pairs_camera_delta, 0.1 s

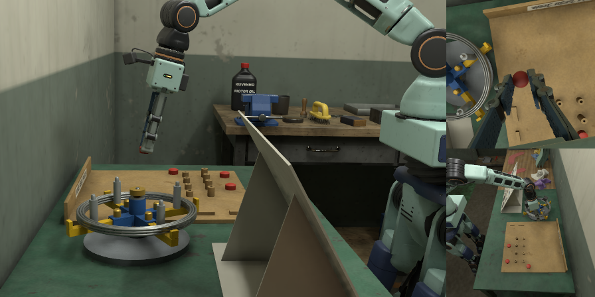R -167 -16 1170, -26 95 14, -25 -21 95, 27. Base. Camera 1249, 4 -98 -21

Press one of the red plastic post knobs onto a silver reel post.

position x=-10 y=+5 z=-36 rotation rx=-0.1 ry=-1.1 rz=+0.3 grip=-12 | base forward=+0 left=+0 turn_left=+0.0
